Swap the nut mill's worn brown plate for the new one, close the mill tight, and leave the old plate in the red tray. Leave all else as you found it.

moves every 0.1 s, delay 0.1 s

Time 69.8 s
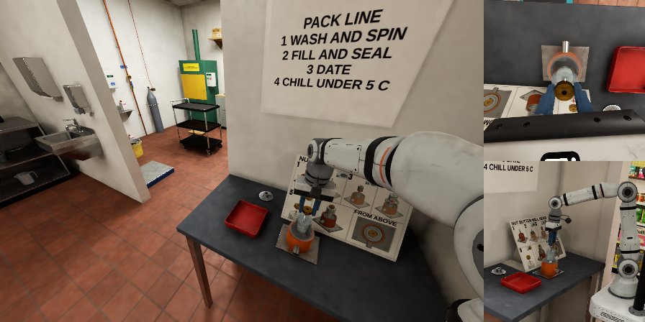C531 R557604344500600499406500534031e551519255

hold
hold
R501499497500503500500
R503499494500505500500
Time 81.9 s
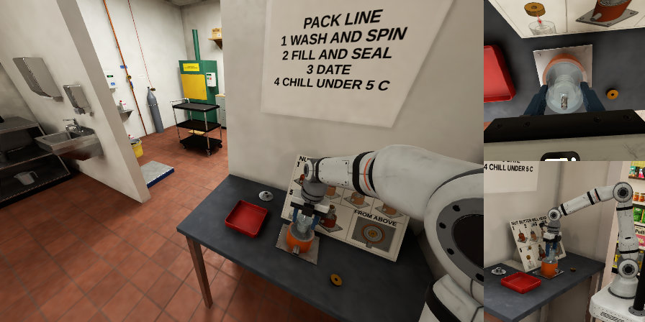C531 R556620344500600500588500453054e551520261

R500500500500500500504
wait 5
R500499500
R500498500
R500496500
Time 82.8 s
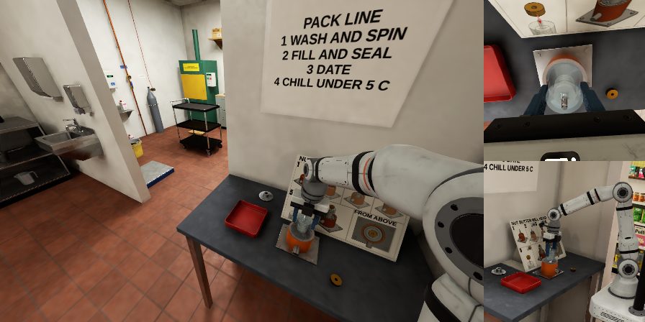C531 R556620344500600500588500453054e551520261

R500495500
R500495500
R500494500
R500493499
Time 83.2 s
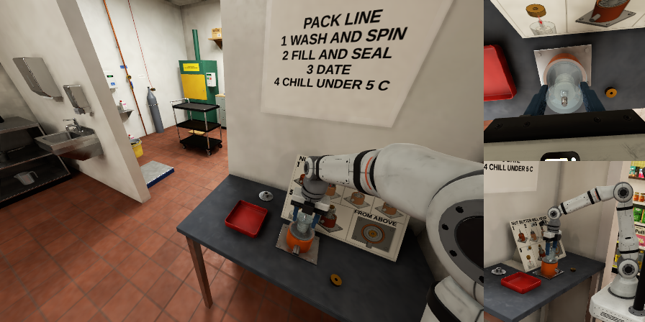C531 R556618344500600500588500453054e551520260

R500494499
R500495500
R500495501
R500495501
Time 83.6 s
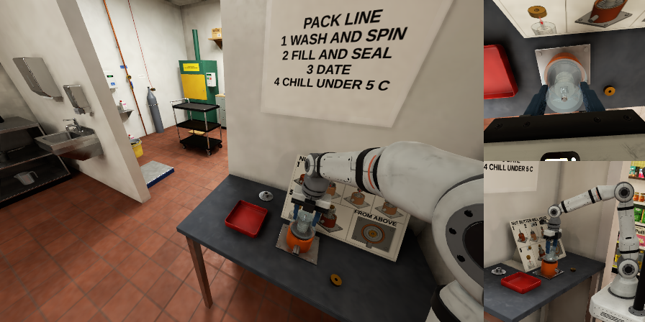C531 R556615344500600500588500453054e551520259

R500496500
R501497499
hold
R500499500
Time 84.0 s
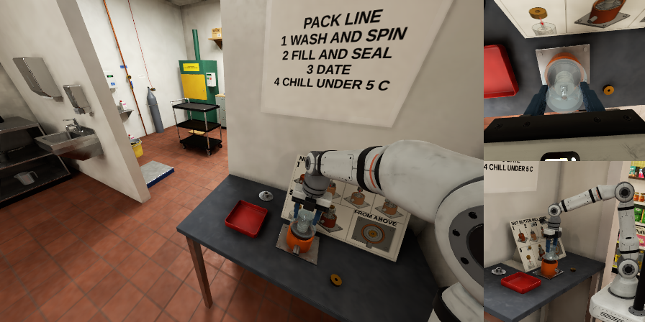C531 R557614344500600500588500453054e551519259

hold
hold
hold
R500496500
R500493500
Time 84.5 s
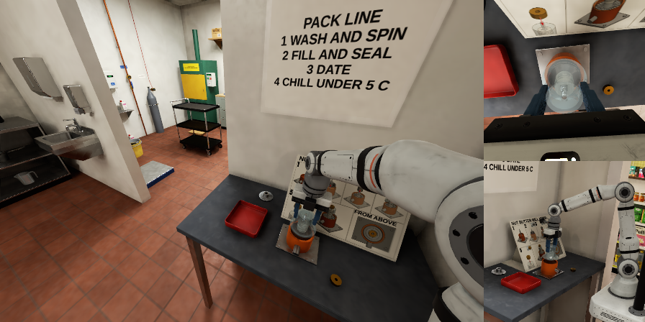C531 R557614344500600499588500453054e551519259

R500488500
R500484500
R500479500
R500476500
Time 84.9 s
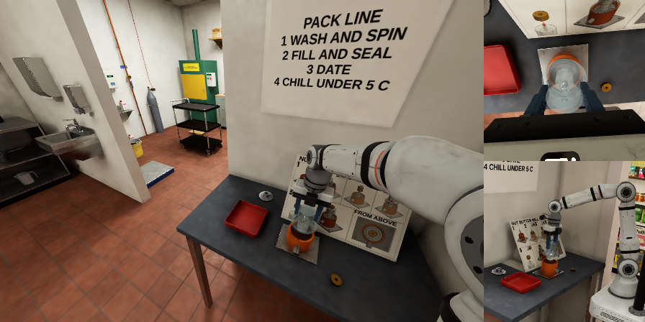C531 R557608344500600500588500453054e551519257

R500475499
R500475498
R500477499
R501481500500499500500
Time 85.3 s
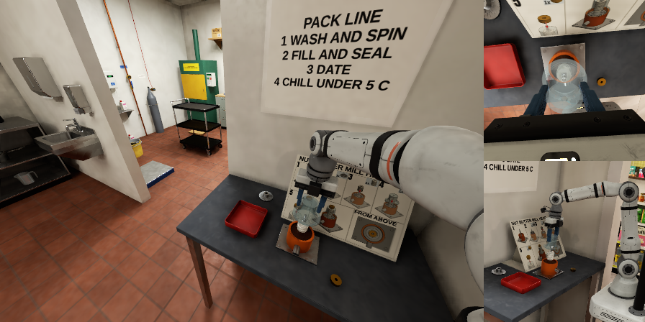C531 R557597344500600500588500453054e551518254

R500486500
R500490500
R499494500
R500498500
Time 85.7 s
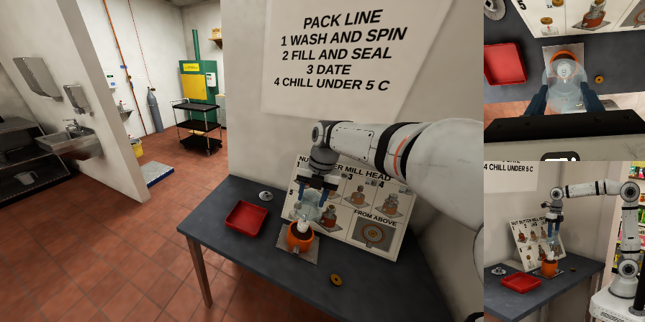C531 R557592344500600500589500454054e551518252

hold
hold
R505501497
R512502493
R519501488
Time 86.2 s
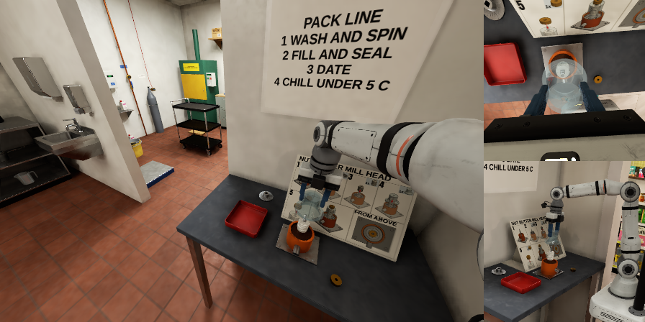C531 R558592343500600500589500454054e551518252

R524500485
R530500482
R534499481
R535502479
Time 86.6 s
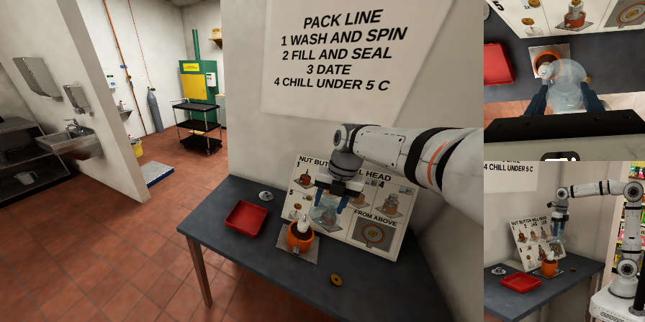C531 R569592336499600500589501454054e552517247

R535506479
R534512479
R533516480
R533518481
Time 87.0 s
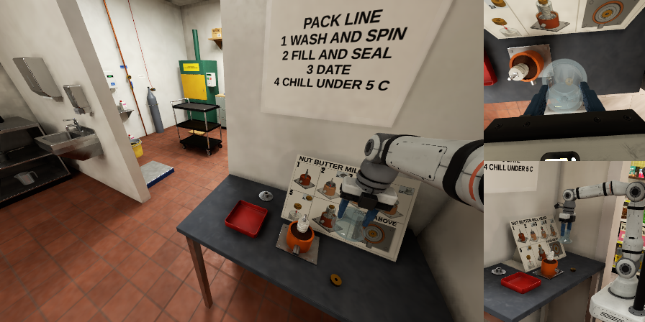C531 R584596327499600500589501454054e552517243

R533518482
R532520482
R530523483
R525529485
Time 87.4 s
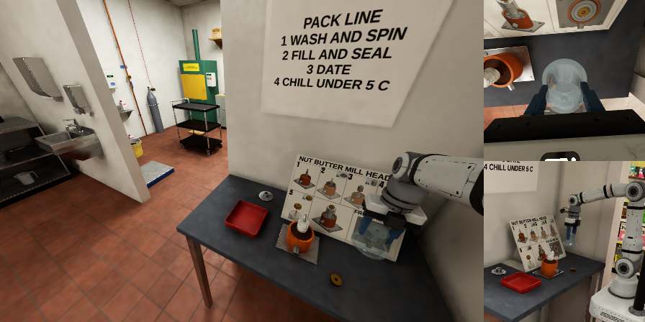C531 R598605319499600500589501454054e553517243

R520535487
R519537488
R518536488
R512532491
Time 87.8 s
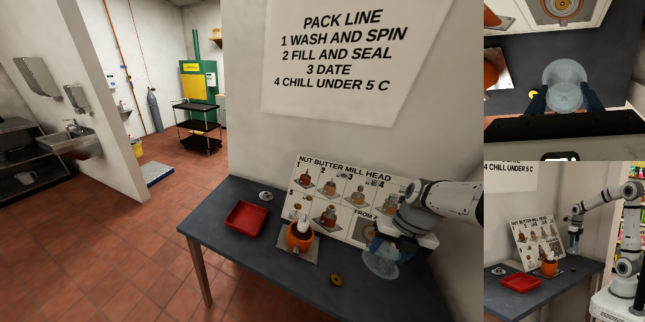C531 R608620313499600500589500454054e558518247

R504529496
R500522499
R500516501
R500508501
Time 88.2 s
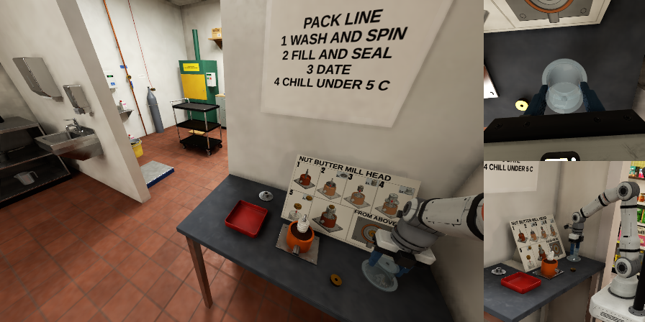C531 R610631311500600500589500454054e562519252

hold
hold
hold
R500500500
R500502500
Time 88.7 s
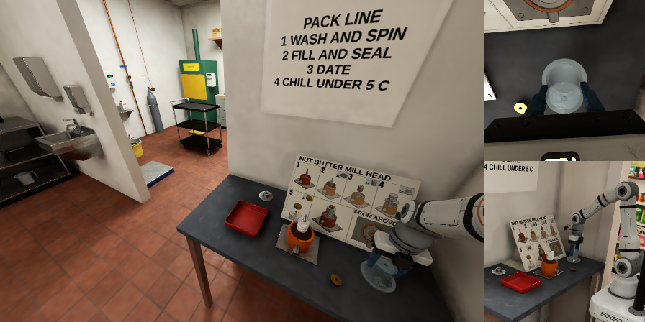C531 R610633312500600500589500454054e563519253

R500503500
R500503501
R500503501
R500503501
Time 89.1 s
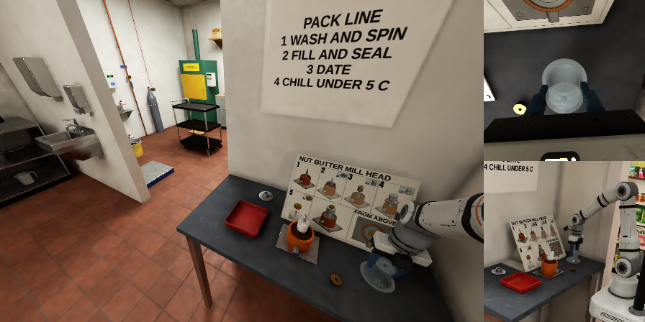C531 R610634312500600500589500454054e564520254

R500502500
R499502500
hold
R500502500
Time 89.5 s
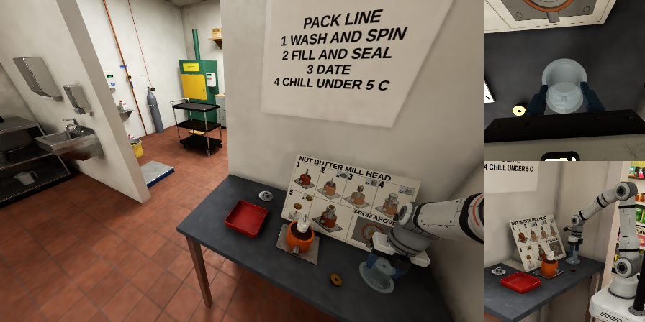C531 R610635312500600500589500454054e564520255

R500502500
R500502500
R499502500
R500502500
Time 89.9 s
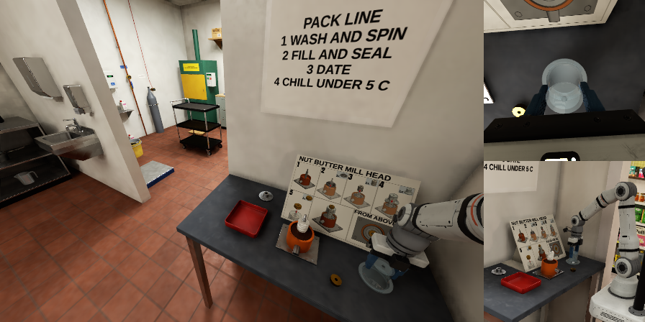C531 R610636312500600500589500454054e565520255

R500502500
R500502500
R500502500
R500502500
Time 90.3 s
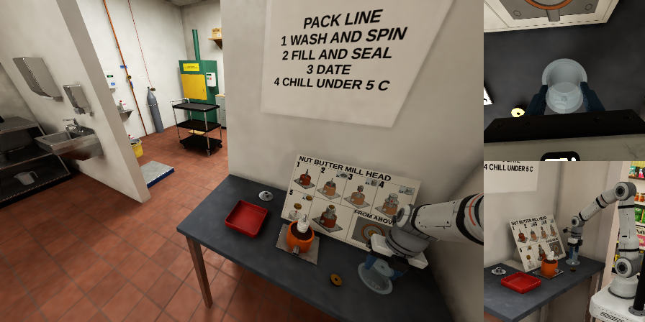C531 R609637312500600500589500454054e565520256

R500500500
hold
hold
hold
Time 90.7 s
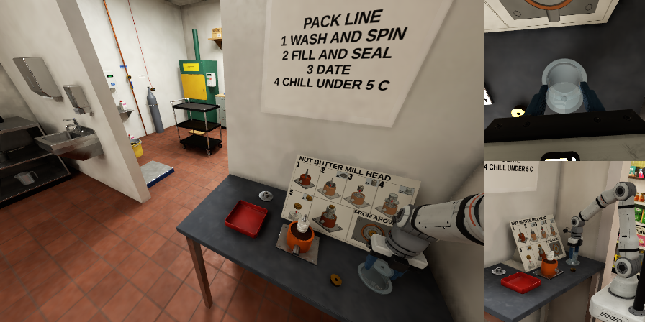C531 R610637312500600500589500454054e565520256

hold
hold
R500500500500500500518
hold
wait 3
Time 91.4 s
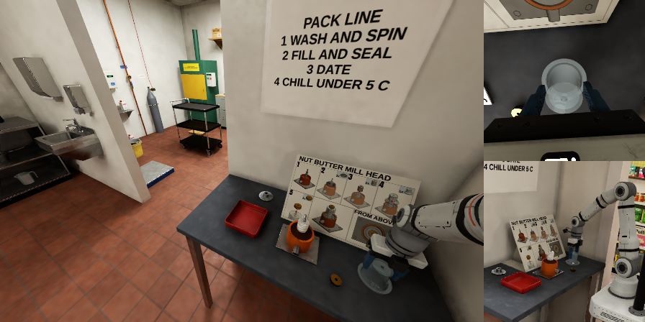C531 R610637312500600500589500454068e565520256

hold
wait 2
R499493500
R499485500
R500477500
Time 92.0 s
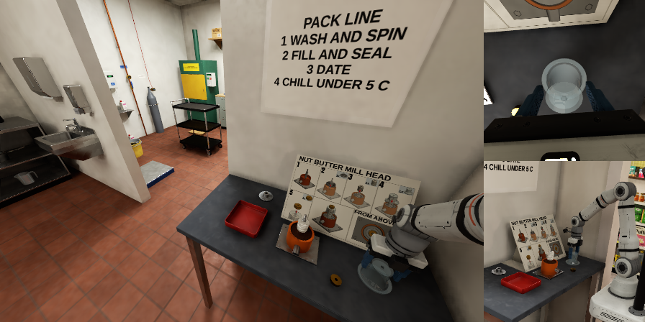C531 R609636312500600500589500454072e564520255

R500471501
R491466506
R481464512
R475465515
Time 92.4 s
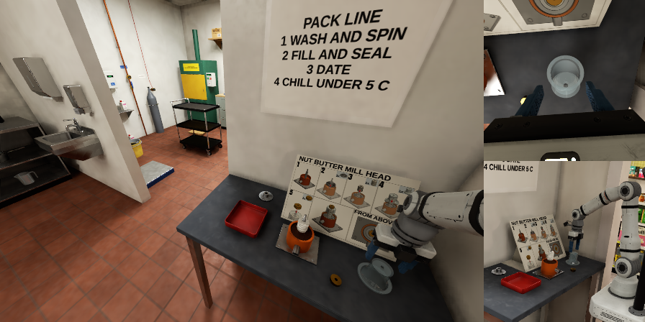C531 R608624313500600500589500454072e560518250

R474468517500501500497
R470475520
R466484522
R463489522
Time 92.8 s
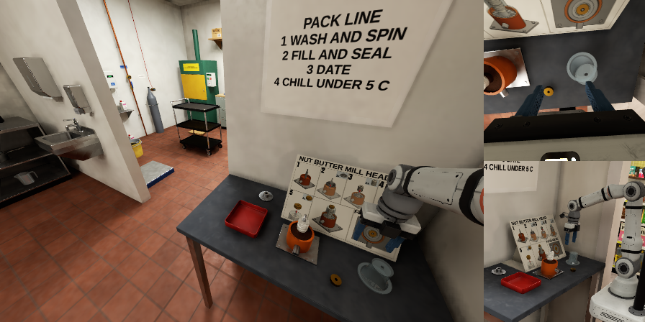C531 R596610321501600500588499453069e555517246

R462491521501500501496
R461491522
R462492523
R464493523
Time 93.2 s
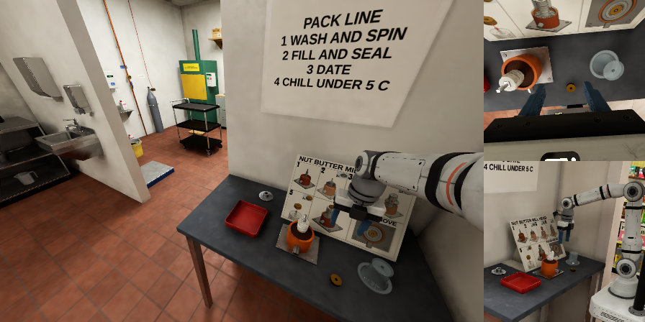C531 R580606330500600500588500453065e553517247

R464494522500499501496
R462497522
R463502521500500500500
R474511515
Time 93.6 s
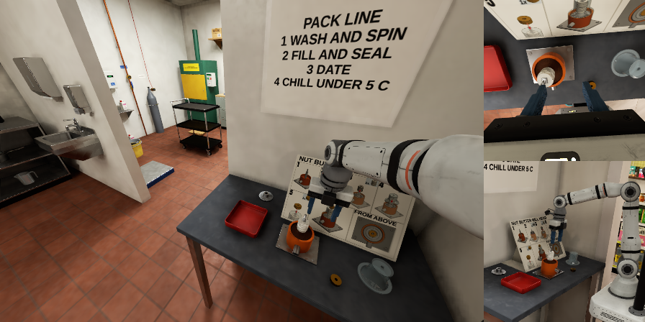C531 R564603340500600500589500453061e552518252

R487519507
R496521502
R499518501
R500510501
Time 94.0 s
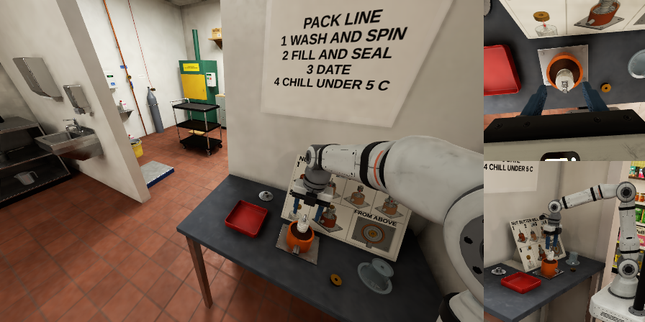C531 R556610344500600500588500453061e551519257

hold
hold
hold
R500502500
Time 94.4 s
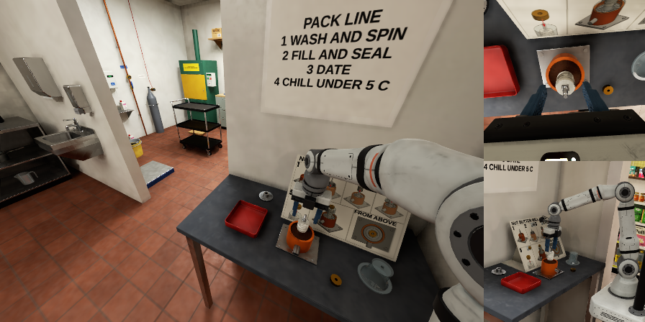C531 R556613345500600500588500453061e551519258

R500504499500500500496
R500506499
R500507499500500500496
R500510499
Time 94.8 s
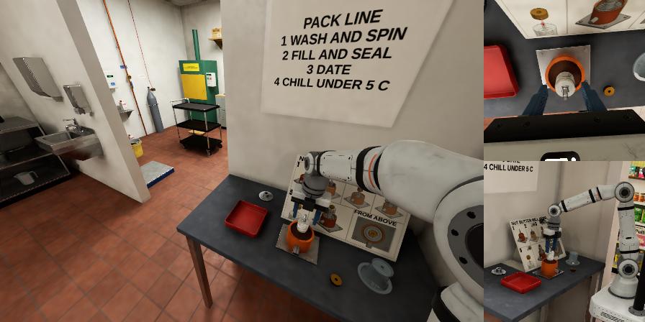C531 R556615344500600500588500453053e551519259

R500512499500500500496
R500513500
R500512501
R500511501
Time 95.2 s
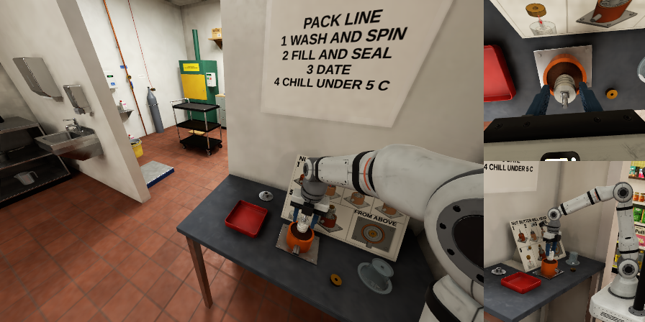C531 R556620344500600500588500453049e551520261

R500509500500500500497
R500506499
R499504499
hold
